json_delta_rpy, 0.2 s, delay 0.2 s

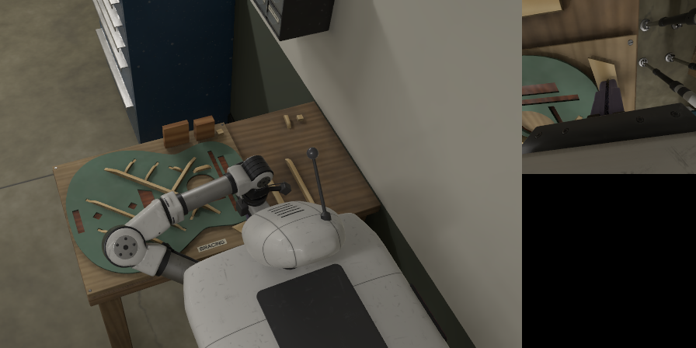R 475 -71 15, 0 0 -100, -99 -10 0, 3. Base. Camera -342 364 1404, 54 -30 -78, -40 -91 7

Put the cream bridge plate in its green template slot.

{"arm": {"position": {"x": -5.1, "y": -0.4, "z": 0.0}, "rotation": {"roll": -0.1, "pitch": -0.2, "yaw": 0.1}, "grip": 0.06}}
